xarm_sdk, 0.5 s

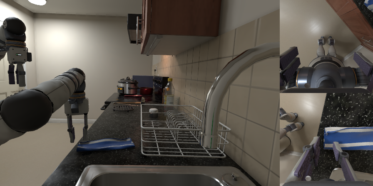R 425 -221 968, 3 -1 -100, 87 -50 3, 32. L 281 -1 1156, 0 0 -100, 0 -100 0, 120. Camera 156 -798 1221, 72 68 -13, 69 -73 3
right.set_servo_cartesian([424.7, -221.5, 968.5, 178.3, -0.1, 60.0])
right.set_gripper_position(226)
left.set_servo_cartesian([280.8, -0.6, 1156.0, 180.0, 0.0, 0.0])
left.set_gripper_position(850)

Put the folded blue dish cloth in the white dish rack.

right.set_servo_cartesian([429.5, -217.5, 926.8, 175.8, -0.1, 59.9])
left.set_servo_cartesian([281.1, -0.5, 1155.9, 180.0, 0.0, 0.0])
